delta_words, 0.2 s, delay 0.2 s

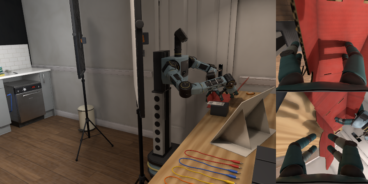R 704 449 1575, 40 64 65, -41 -51 75, 28, tips 19 -22 131, 19 23 131, -19 23 131, -19 -23 131. L 670 570 1823, 15 98 -10, 82 -18 -54, 112, tips 19 66 131, 19 -66 131, -19 -66 131, -19 66 131. Base. Camera 1392, -1 25 97, 100 4 0

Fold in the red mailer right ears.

R right 14 down 16 near 11 tipaway 3 cw 13 tipleft 14 close 21t500510500i500490500m500490500r500510500 L down 7 away 1 tipaway 1 tipleft 2 close 11t499495502i500500499m500500500r500493503 B500500500
